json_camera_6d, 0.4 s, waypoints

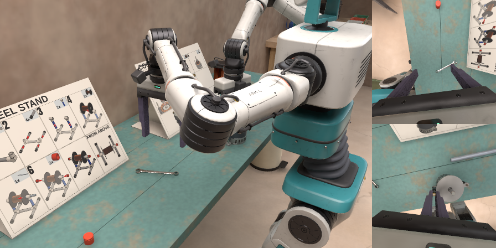R 155 -7 1166, 0 89 45, 80 -27 54, 9. L -60 34 902, -1 89 45, -88 -22 41, 108. Base. Camera 618, 0 -89 -45
{"right": {"position": [0.155, -0.007, 1.166], "rotation": [-0.604, -0.361, 0.710, 0.797, -0.270, 0.541], "gripper": 0.009}, "left": {"position": [-0.060, 0.034, 0.902], "rotation": [-0.467, 0.400, -0.789, -0.884, -0.217, 0.414], "gripper": 0.108}, "base": [0.000, 0.000, 0.000]}

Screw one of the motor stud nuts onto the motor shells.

{"right": {"position": [0.155, -0.006, 1.167], "rotation": [-0.160, -0.448, 0.879, 0.987, -0.069, 0.145], "gripper": 0.008}, "left": {"position": [-0.059, 0.035, 0.902], "rotation": [-0.476, 0.391, -0.787, -0.879, -0.215, 0.425], "gripper": 0.108}, "base": [0.000, 0.000, 0.000]}
